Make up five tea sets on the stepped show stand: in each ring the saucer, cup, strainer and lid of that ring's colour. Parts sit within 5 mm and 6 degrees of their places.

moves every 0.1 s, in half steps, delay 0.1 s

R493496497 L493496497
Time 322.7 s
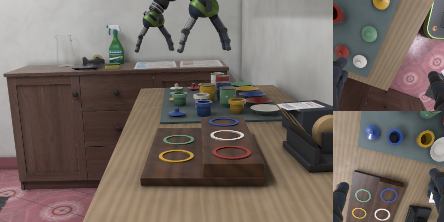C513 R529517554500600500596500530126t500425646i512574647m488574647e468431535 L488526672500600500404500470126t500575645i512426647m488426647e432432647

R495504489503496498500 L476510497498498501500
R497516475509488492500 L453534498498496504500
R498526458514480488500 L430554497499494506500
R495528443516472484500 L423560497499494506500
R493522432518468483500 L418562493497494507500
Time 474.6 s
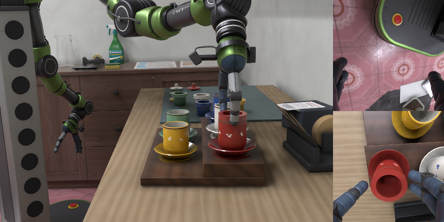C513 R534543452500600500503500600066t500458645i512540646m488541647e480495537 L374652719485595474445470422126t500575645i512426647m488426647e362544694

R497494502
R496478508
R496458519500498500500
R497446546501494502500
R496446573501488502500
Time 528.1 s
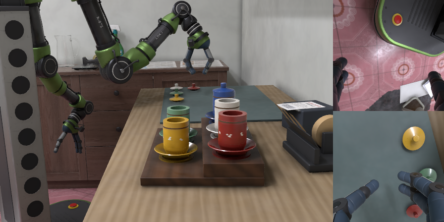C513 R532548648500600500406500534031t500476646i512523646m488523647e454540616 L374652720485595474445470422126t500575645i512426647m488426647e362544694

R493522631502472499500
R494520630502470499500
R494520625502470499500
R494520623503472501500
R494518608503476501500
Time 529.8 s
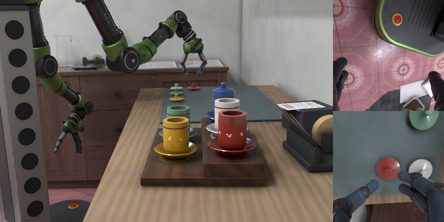C513 R530556694500600500400500500031t500476646i512523646m488523647e458534635 L374652720485595474445470422126t500575645i512426647m488426647e362544694

hold
R501524497
R502548496498500501500
R502558496
R501548497
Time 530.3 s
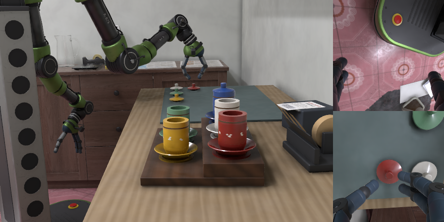C513 R530561693500600500400500500031t500476646i512523646m488523647e458534634 L374652720485595474445470422126t500575645i512426647m488426647e362544694

R499534498
R499522498
hold
R499504498
hold
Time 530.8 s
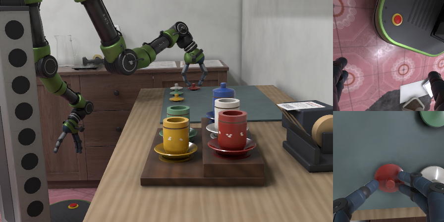C513 R531568693500600500400500500031t500476646i512523646m488523647e457535632 L374652720485595474445470422126t500575645i512426647m488426647e362544694

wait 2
Rt500505500i500495500m500495500
hold
Rt500505500i500495500m500495500
Rt500505500i500495500m500495500
Rt500505500i500495500m500495500
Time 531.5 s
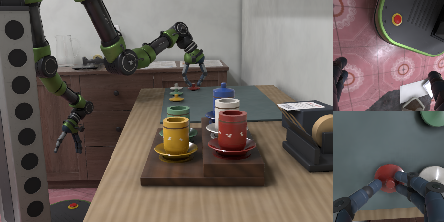C513 R530568693500600500400500500021t500481646i512518646m488518647e457535632 L374652720485595474445470422126t500575645i512426647m488426647e362544694

Rt500505500i500495500m500495500
Rt500505500i500495500m500495500
Rt500505500i500495500m500495500
Rt500505500i500495500m500495500
Rt500500499i500498500m500500499
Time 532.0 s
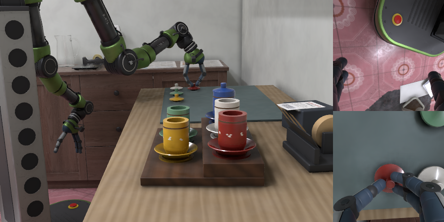C513 R531568693500600500400500500008t500487646i512512647m488512647e457535632 L374652720485595474445470422126t500575645i512426647m488426647e362544694

R499488496t500504498i500498499m500497499
R498468489t500506497i500496498m500495498
R500446471502504499500i500497498m500496498
R500434447500510500500t500504499i500498499m500497499
R500434418500516500500
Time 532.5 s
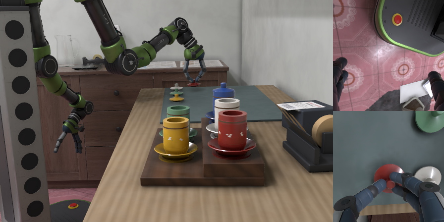C513 R531562691500600500400500501006t500488645i512511646m488512647e457535632 L374652720485595474445470422126t500575645i512426647m488426647e362544694

R499440396500522500500m500496499
R499450382500524500500t500504498i500497499
R500460376500524500500t500505498m500495498
R500468372498524501500i500496499
R500474369498526501500
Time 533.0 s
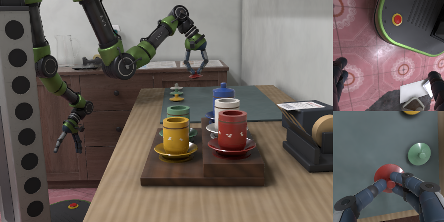C513 R531551670501600501401500516006t500489645i512511646m488512647e455538624 L374652719485595474445470422126t500575645i512426647m488426647e362544694

R500478369498526501500
R500478369498526501500
R500478369498526501500
R500478369498526501500
R500480369499526498500
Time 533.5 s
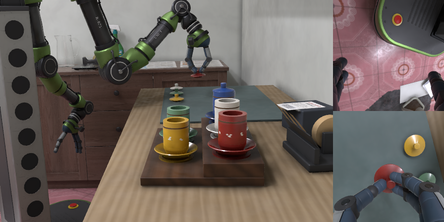C513 R531546641500600501406500535006t500489645i512511647m488512647e453541614 L374652720485595474445470422126t500575645i512426647m488426647e362544694

R500480369499526498500
R500478369497526499500
R500478369498526501500
R498478370498526501500
R498478370498526501500
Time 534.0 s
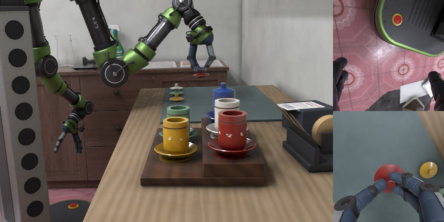C513 R532541609500600501416500555006t500489645i512511647m488512647e453541607 L374652719485595474445470422126t500575645i512426647m488426647e362544694

R500478369497526499500
R500478369497526499500
R501478371499526498500
R500478372500526500500
R498478370500526500500
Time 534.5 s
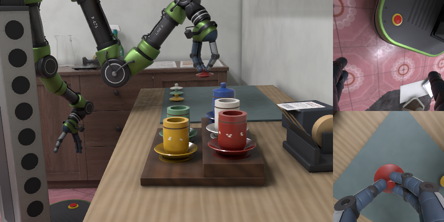C513 R533536580500600501429500570006t500489645i512510647m488512647e457540600 L374652719485595474445470422126t500575645i512426647m488426647e362544694

R498478370498526501500
R498478370497526499500
R498478370497526499500
R498478370497526499500
R498478370498526501500
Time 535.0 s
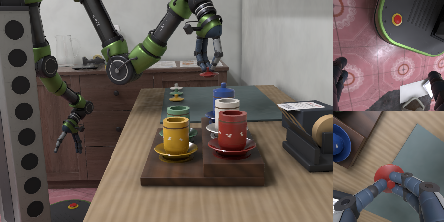C513 R533532550500600501445499583006t500489645i512510647m488512647e465536589 L374652719485595474445470422126t500575645i512426647m488426647e362544694

R500476372499526498500
R500476372499526498500
R498476370499526498500
R497476371498526501500
R497476371497526499500
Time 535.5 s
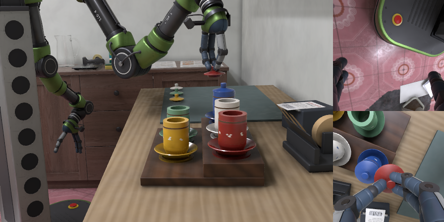C513 R534528524500600501461499592006t500489645i512510647m488512647e472529574 L374652719485595474445470422126t500575645i512426647m488426647e362544694

R500478372497526499500
R498478370499524498500
R498476370499526498500
R497476371499526498500
R498478373497526499500
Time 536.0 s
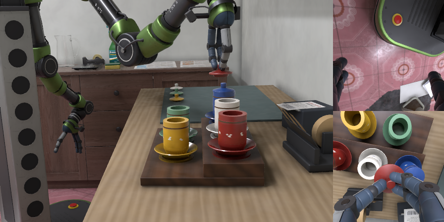C513 R534523492500600501482499598006t500489645i512510647m488512647e478518558 L374652719485595474445470422126t500575645i512426647m488426647e362544694

R500482372497526499500
R500488372497526499500
R498498373499526498500
R498514380497524499500
R498530402497520499500
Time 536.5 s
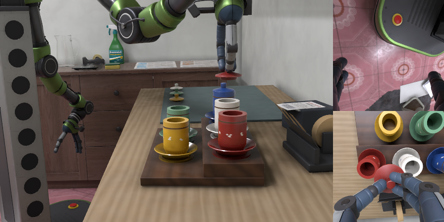C513 R534521463500600501502499600006t500489645i512510647m488512647e482500542 L374652719485595474445470422126t500575645i512426647m488426647e362544694

R500544432497512499500
R500542464499508498500
R500526486
hold
hold
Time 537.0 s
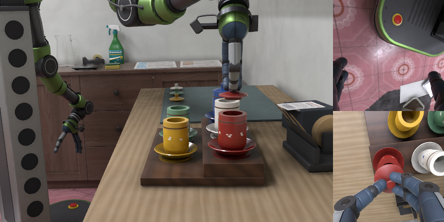C513 R534528451500600501510499599006t500489645i512510647m488512647e483488535 L374652719485595474445470422126t500575645i512426647m488426647e362544694

hold
hold
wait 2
R498498504
hold
Rt500504499i500496498m500494498
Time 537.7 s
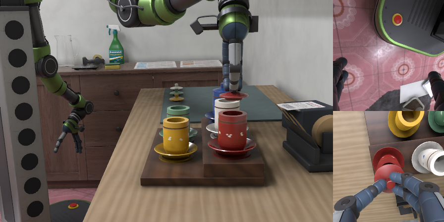C513 R535529452500600501510499600006t500489645i512510647m488512647e483488535 L374652719485595474445470422126t500575645i512426647m488426647e362544694

hold
hold
R494520499497500499500
R492540498
R492544498
